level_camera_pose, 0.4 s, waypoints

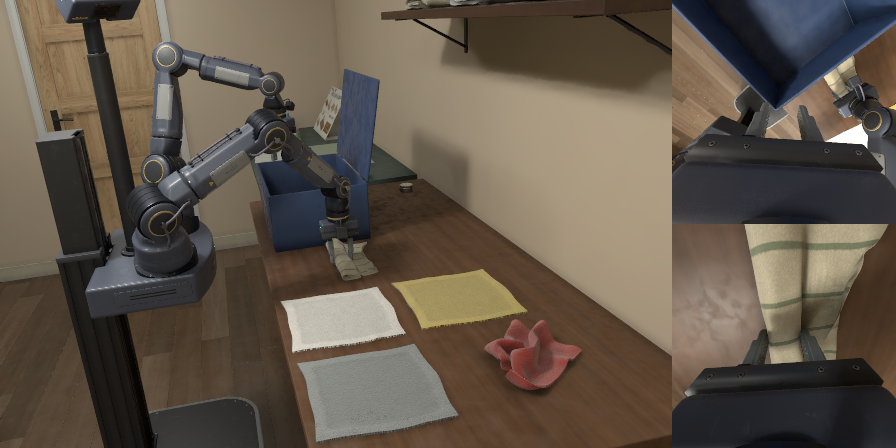R -39 696 1662, 0 100 0, 98 0 21, 45. L -206 409 1822, 0 100 0, 84 0 -54, 40. Base. Camera 711, -3 33 94, 100 8 0
R490674665500600500598500521045 L448602706500600500584500446040 B500500500

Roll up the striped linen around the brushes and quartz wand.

R490674666500600500598500521040
